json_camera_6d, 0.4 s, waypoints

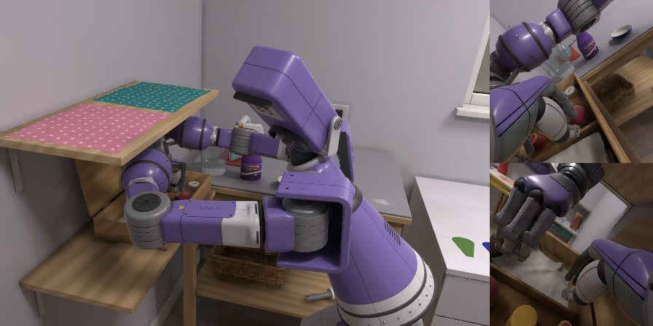R -322 75 1280, -14 99 4, -20 1 -98, 13, tips 15 33 124, 21 61 125, 4 60 125, -12 60 121. L -208 86 1254, -2 86 51, -25 49 -83, 13, tips 15 -33 124, 21 -60 125, 4 -61 126, -13 -61 122. Base. Camera 676, 6 -92 -40
{"right": {"position": [-0.322, 0.075, 1.280], "rotation": [0.969, 0.147, -0.199, -0.202, 0.009, -0.979], "gripper": 0.013, "thumb": [0.015, 0.033, 0.124], "index": [0.021, 0.061, 0.125], "middle": [0.004, 0.060, 0.125], "ring": [-0.012, 0.060, 0.121]}, "left": {"position": [-0.208, 0.086, 1.254], "rotation": [0.969, 0.146, -0.200, -0.246, 0.494, -0.834], "gripper": 0.013, "thumb": [0.015, -0.033, 0.124], "index": [0.021, -0.060, 0.125], "middle": [0.004, -0.061, 0.126], "ring": [-0.013, -0.061, 0.122]}, "base": [0.000, 0.000, 0.000]}

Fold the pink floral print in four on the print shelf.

{"right": {"position": [-0.230, 0.018, 1.260], "rotation": [0.915, 0.208, -0.346, -0.318, -0.157, -0.935], "gripper": 0.012, "thumb": [0.015, 0.033, 0.124], "index": [0.021, 0.060, 0.125], "middle": [0.004, 0.060, 0.125], "ring": [-0.012, 0.060, 0.121]}, "left": {"position": [-0.188, 0.083, 1.119], "rotation": [0.996, 0.081, -0.048, -0.093, 0.773, -0.627], "gripper": 0.013, "thumb": [0.015, -0.032, 0.124], "index": [0.021, -0.060, 0.125], "middle": [0.004, -0.061, 0.125], "ring": [-0.013, -0.061, 0.122]}, "base": [0.000, 0.001, 0.000]}
